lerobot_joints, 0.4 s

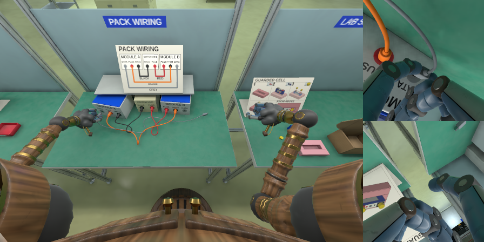R joints 86 12 -52 120 46 -93 -40, 620 -441 204, 65 30 -70, 63 30 72, 0, tips 0 34 114, 25 0 179, -1 -8 139, -25 0 179. L joints 93 60 -104 87 72 -32 -26, 690 619 64, 69 -12 -72, -67 29 -69, 0, tips 0 -34 114, 16 -2 180, -1 9 139, -17 2 181. Torso joints 495. Base. Head 0 56. Camera 106 2 878, 56 0 -83, 0 -100 0
{"right_j1.pos": 86.1, "right_j2.pos": 11.9, "right_j3.pos": -52.4, "right_j4.pos": 119.6, "right_j5.pos": 46.3, "right_j6.pos": -93.2, "right_j7.pos": -39.8, "right_grip.pos": 0, "right_thumb_x.pos": 0.0, "right_thumb_y.pos": 34.3, "right_thumb_z.pos": 114.4, "right_index_x.pos": 25.0, "right_index_y.pos": -0.2, "right_index_z.pos": 179.4, "right_middle_x.pos": -0.6, "right_middle_y.pos": -8.3, "right_middle_z.pos": 139.0, "right_ring_x.pos": -24.9, "right_ring_y.pos": -0.3, "right_ring_z.pos": 179.0, "left_j1.pos": 93.3, "left_j2.pos": 59.8, "left_j3.pos": -104.4, "left_j4.pos": 86.6, "left_j5.pos": 71.7, "left_j6.pos": -32.4, "left_j7.pos": -26.3, "left_grip.pos": 0, "left_thumb_x.pos": 0.0, "left_thumb_y.pos": -34.3, "left_thumb_z.pos": 114.1, "left_index_x.pos": 15.6, "left_index_y.pos": -1.5, "left_index_z.pos": 180.5, "left_middle_x.pos": -0.5, "left_middle_y.pos": 8.6, "left_middle_z.pos": 138.5, "left_ring_x.pos": -17.0, "left_ring_y.pos": 1.7, "left_ring_z.pos": 180.9, "t1.pos": 495.3, "forward.pos": 0.0, "left.pos": 0.0, "turn_left.pos": 0.0, "pan.pos": 0.1, "tilt.pos": 56.1}

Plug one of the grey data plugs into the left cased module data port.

{"right_j1.pos": 86.1, "right_j2.pos": 11.9, "right_j3.pos": -52.4, "right_j4.pos": 119.5, "right_j5.pos": 46.3, "right_j6.pos": -93.2, "right_j7.pos": -39.8, "right_grip.pos": 0, "right_thumb_x.pos": 0.0, "right_thumb_y.pos": 34.4, "right_thumb_z.pos": 120.9, "right_index_x.pos": 25.5, "right_index_y.pos": -0.2, "right_index_z.pos": 179.6, "right_middle_x.pos": 0.0, "right_middle_y.pos": -15.6, "right_middle_z.pos": 127.2, "right_ring_x.pos": -25.4, "right_ring_y.pos": -0.3, "right_ring_z.pos": 179.5, "left_j1.pos": 92.9, "left_j2.pos": 59.6, "left_j3.pos": -104.2, "left_j4.pos": 86.1, "left_j5.pos": 72.0, "left_j6.pos": -31.7, "left_j7.pos": -27.7, "left_grip.pos": 0, "left_thumb_x.pos": 0.0, "left_thumb_y.pos": -33.6, "left_thumb_z.pos": 120.7, "left_index_x.pos": 3.5, "left_index_y.pos": -0.6, "left_index_z.pos": 174.5, "left_middle_x.pos": -0.3, "left_middle_y.pos": 16.4, "left_middle_z.pos": 126.8, "left_ring_x.pos": -5.5, "left_ring_y.pos": -0.2, "left_ring_z.pos": 175.5, "t1.pos": 495.3, "forward.pos": 0.1, "left.pos": 0.2, "turn_left.pos": 0.0, "pan.pos": 0.0, "tilt.pos": 56.0}
